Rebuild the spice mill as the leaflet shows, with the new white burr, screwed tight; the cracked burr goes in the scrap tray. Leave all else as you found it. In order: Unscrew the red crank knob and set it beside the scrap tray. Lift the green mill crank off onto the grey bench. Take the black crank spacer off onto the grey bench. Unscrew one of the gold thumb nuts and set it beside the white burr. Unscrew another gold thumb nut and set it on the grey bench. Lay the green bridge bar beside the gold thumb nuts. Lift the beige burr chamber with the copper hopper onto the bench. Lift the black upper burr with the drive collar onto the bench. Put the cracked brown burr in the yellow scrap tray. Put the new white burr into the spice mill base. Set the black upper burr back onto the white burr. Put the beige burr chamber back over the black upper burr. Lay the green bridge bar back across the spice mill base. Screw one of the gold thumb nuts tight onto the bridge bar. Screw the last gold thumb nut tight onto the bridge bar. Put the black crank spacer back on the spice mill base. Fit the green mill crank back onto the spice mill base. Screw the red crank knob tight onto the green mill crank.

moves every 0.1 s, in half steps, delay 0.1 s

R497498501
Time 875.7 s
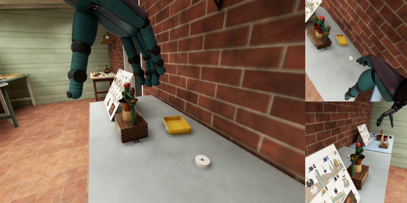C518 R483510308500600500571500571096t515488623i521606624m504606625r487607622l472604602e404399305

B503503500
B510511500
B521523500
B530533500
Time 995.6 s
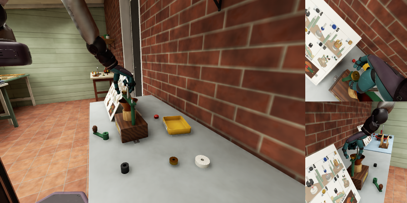C518 R461540424498600501587501550044t515517624i524576625m507576626r490540566l479539560e422410372

R498496493494634498500e493488649
R495498494496634499500
R495498496498636499500e504518594
R492498498497638501500
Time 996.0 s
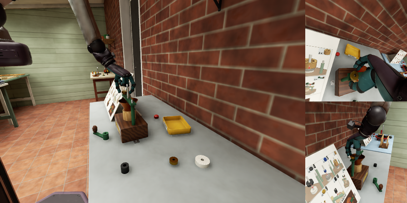C518 R462540423500600501597500474044t515517624i524576625m507576626r490540566l479539560e421407396

R491500501497638503500
R491500501499638504500
R491502503499638504500
R491500501499640502500
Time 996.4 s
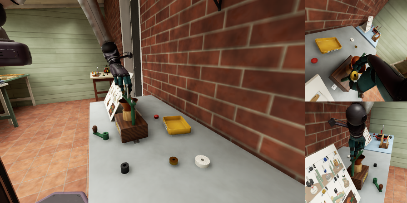C518 R462540423501600501549500413044t515517624i524576625m507576626r490540566l479539560e424412405

R493500502499640502500
R496498501501640503500
R496500501501638503500
R497500501501638503500e535562442
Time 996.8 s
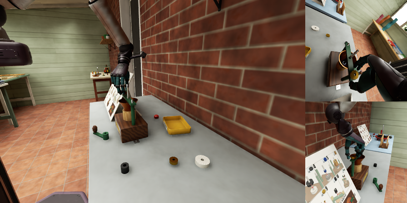C518 R462540423501600500471500404044t515517624i524576625m507576626r490540566l479539560e430422405

R497500501501638503500e537572403
R498500499501640503500e534582364
R499498497502640501500e522586337
R499498497502640501500e504586325
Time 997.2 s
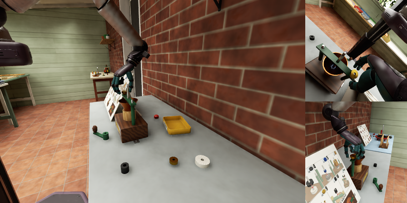C518 R462540424501600500412501453044t515517624i524576625m507576626r490540566l479539560e436433392

R499496497502640501500e485582321
R498496499502640501500e468572329
R498496499502640501500e451550340
R498496499502622501500t500511500i500490500m500489500e449534369
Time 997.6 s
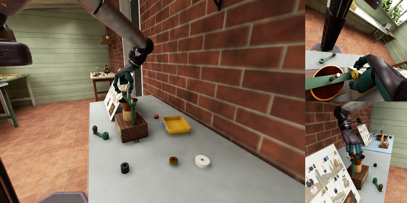C518 R462540423500600499405501531044t515517624i524576625m507576626r490540566l479539560e435446364

R497496501503584499500t500512500i500489500m500487500
R497496501503544499500t500512500i500489500m500487499
Rt500510500i500490500
R497498501t500504498i500500499m499497498r500500499l500500499
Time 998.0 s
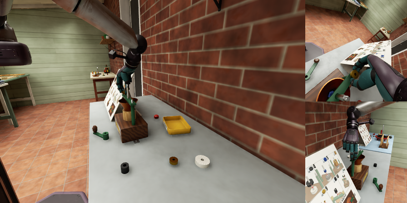C518 R461540423500600499436500577024t515527625i524566625m507566626r490540566l479539560e428450347

Rt501512496i499498499m499494497r500500497l500500497
Rt502516494i498496498m499492496l501500497
Rt501512497i499496499m500493498r500500497
R497498501500496500500t501514496i499495498m500492497r500500497l501501497
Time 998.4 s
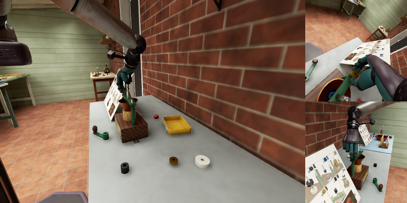C518 R461540423500600500437500578022t515528624i523565625m506565625r490540564l479539557e428450346

R497498501500460500500t500512496m500493497
R497498501500418500500t500511497i499497499r500500497
R497498501500382500500r500501497l500500498
R497498501500366500500t499513497i500495499l500500498
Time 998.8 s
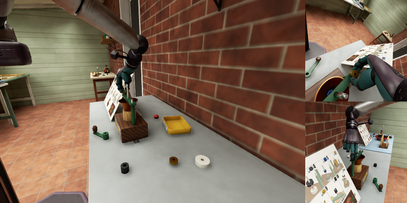C518 R462540423500600500424500565022t516528624i523565625m506565625r490540561l479540555e430451350

R497498501500360500500t499515495i500494498m500492497r500501497l500500498
R496498501498360499500t499517495i499493498m500491497l500501498
R496498501498360499500i499493498r500501498
R496498501498360499500
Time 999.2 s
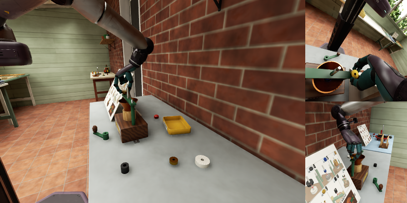C518 R462540423501600501400501494021t517529624i524565624m507565625r490541558l479540552e437452367

R497498501497360501500t498516495r500501499l500501499e507472565
R497496501496360499500
R498496499496358499500
R496496499498358499500r499502499e493452515
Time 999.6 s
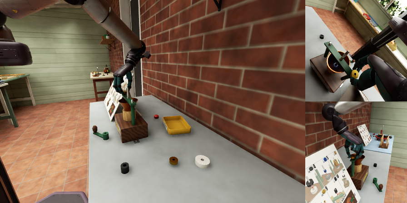C518 R462540423500600501435501424021t516529624i524565624m507565625r490542556l478542551e438448379

R496498499498358499500
R496498499498360499500
R498498499498360499500e483444474
R498496499498360499500
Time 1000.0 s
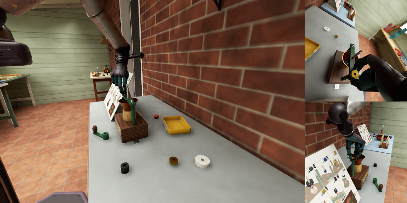C518 R462540424500600500510500401021t516529624i524565624m507565625r490543556l478542551e437440380

R498496499500360500500
R496498499501360498500e466444433
R496498499501362498500
R496498499501362498500e455452410
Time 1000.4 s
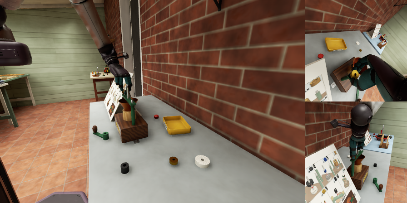C518 R462540424500600500579500439021t514528624i523564624m507565625r490543556l478542551e433430372

R496496499500362500500
R498496499500360500500e447462414
R499498497500360500500
R499498497503360499500
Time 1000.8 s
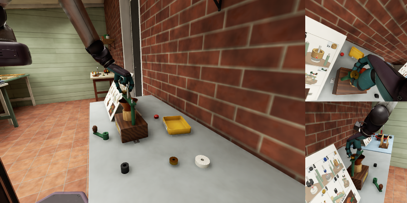C518 R461540424500600499599500514021t514528624i523564624m507565625r490543556l478542551e425422359

R499498497503362499500t501517495i499496499
R499498497502362501500
R501498498502362501500
R500498500499360502500e524522522
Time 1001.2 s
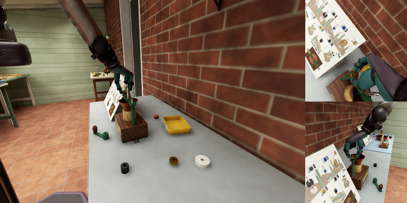C518 R461540423501600500559500581021t515528624i523564624m507565625r490543556l478542551e420418353

R500498500499360502500
R500496500499360502500
R500498500501362503500e549552559
R500498500499362502500
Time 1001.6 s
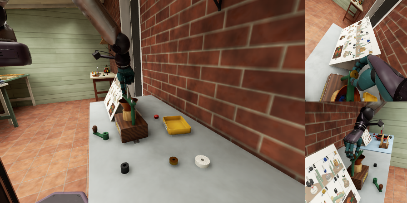C518 R461540423501600500482501598021t515528624i523564624m507564625r490543556l478542551e425423358

R499498502499362502500
R499498502499362502500
R499498502499362502500
R499498502500362500500
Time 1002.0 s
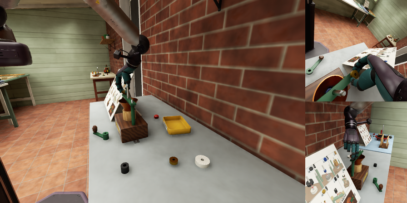C518 R461540423501600500417500555021t515528624i523564624m507565625r490543556l478542551e433431370

R499498502498362499500
R499498504498364499500
R499498504497378501500
R497498503497394501500e499496550
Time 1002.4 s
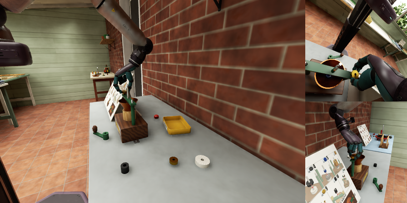C518 R462540423500600501402501479021t515528624i523564624m507565625r490543556l478542551e436435385

R495500503497408501500e508528496
R497498503498430499500e513550460
R497498501501458498500
R497498501
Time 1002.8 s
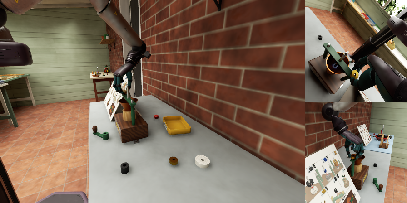C518 R462540423499600500429499430021t515528624i523564624m507565625r490543556l478542551e437437387

hold
R497500503500500500500t499511497i500498500m499494498
hold
hold
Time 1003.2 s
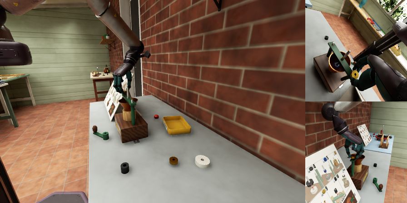C518 R462540423500600500435500424022t515528624i523564625m507565625r490543556l478542551e437440385

R496490501t498510497i500498499
R496480501
R496470501e496488492
R496468499t499510498i499497500
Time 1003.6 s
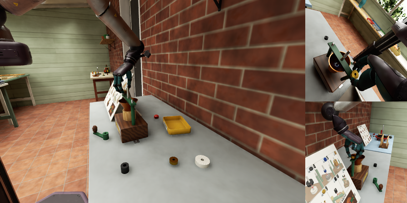C518 R462539423500600500434500425022t514528624i524565625m506565626r490543556l478542551e437439385

R498476499t500509498
hold
Ri500498499
R498496499i500497499
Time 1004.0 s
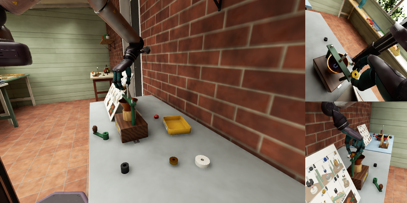C518 R462535423500600500434500425022t513528624i523564625m506566626r490543556l478542551e437437384

Rt501511498m500492498
Rm500492497
hold
R501498498500506500500t501510497
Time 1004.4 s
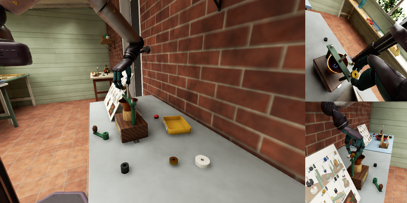C518 R462534423500600500434500425022t514528624i524564625m506566626r490543556l478542551e437437384

R518488495500530500500
R538476491500562500500
R559464485500594500500
R571462480500614500500e505534470
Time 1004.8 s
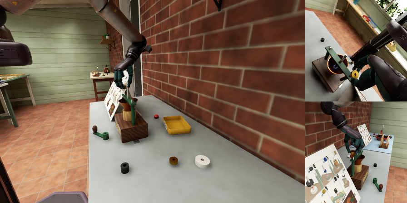C518 R464533423500600500424500435022t514528624i524564625m506565626r490543556l478542551e437438383

R573468475500624500500e502536459
R570480470500628500500e500538448
R562498463500630500500
R555514458501630498500
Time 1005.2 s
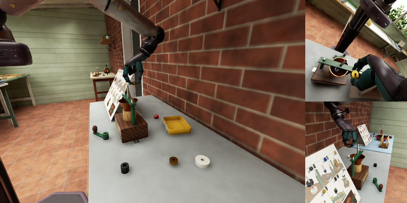C518 R476528419500600500400500497022t514528624i524564625m506565626r490543556l478542551e437443377

R547534452503630499500
R541548448501630498500
R535560442503630499500
R529568440501630498500e454508387
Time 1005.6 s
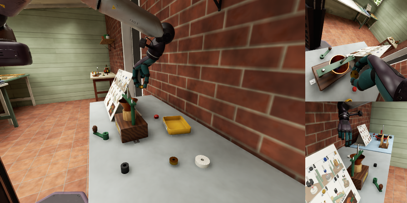C518 R485532412500600500425500566022t514528624i524564625m506565626r490543556l478542551e435447363

R527572439501630498500
R525572439501632498500
R527570439501632498500
R527570439501630498500
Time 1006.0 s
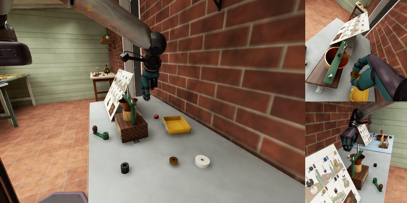C518 R491544402499600499490501600022t514528624i524564625m506565626r490543556l478542551e427448346

R527572439501630498500
R527572439499630497500
R525572439499630497500
R525572439499630497500
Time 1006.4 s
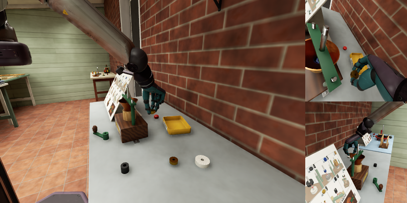C518 R496556392498600500561501579022t514528624i524564625m506565626r490543556l478542551e423445341

R525574439497630497500
R525576439497624497500e565502642
R522580448495600496500e556528631
R514584461495570496500
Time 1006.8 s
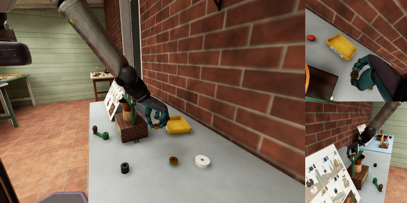C518 R501569382499600502599501516022t514528624i524564625m506565626r490543556l478542551e431442356

R505572478494538498500
R499554491t501508498m500494498
R496532499t500503500i500499500m500498500
R496518501t500499500i500501500m500501500
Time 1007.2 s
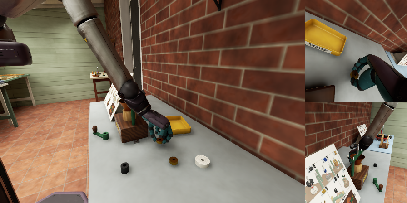C518 R504581377500600500599500485022t515528624i524564625m506565626r490543556l478542551e437451368

Rt500497500i500503500m500503500
R498502499500500500500t500495500i500505500m500505500
Rt500488500i500512500m500513499r500498504l500498504
Rt500491500m500510499l500499503
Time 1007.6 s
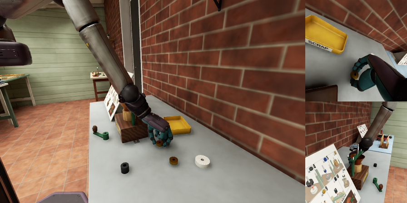C518 R504584377500600500599500485028t515525624i524567625m506568626r490543556l478542551e437453369

Rm500506499r500498507l501498506
Rl501499502
R496484501l500500502
R496462501r500500502l500500502
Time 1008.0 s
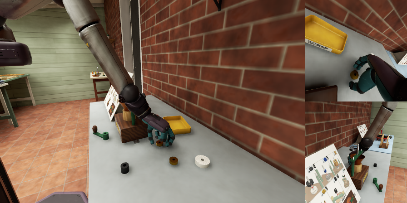C518 R504584377500600500599500484046t514516624i524577625m506578625r490541562l478540556e437453369

R495432503500498500500r500500502
R494410505500496500500r500500502
R489394509500490500500t501501500m500499500r500500502l501500502
R481382515500482500500
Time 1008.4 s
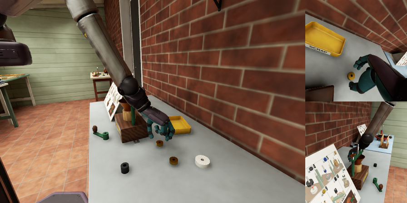C518 R503575377500600500599500485047t514516624i524577625m506578625r490541565l478539558e436445370

R473376519500476500500t501503500i500499500r500499501
R471372520500474500500t500507500i499497500m500497500r500500498l500500499
R464374527500472500500t500502500i500499500m500499500r500499500l500499500
R458378535500470500500t500499500
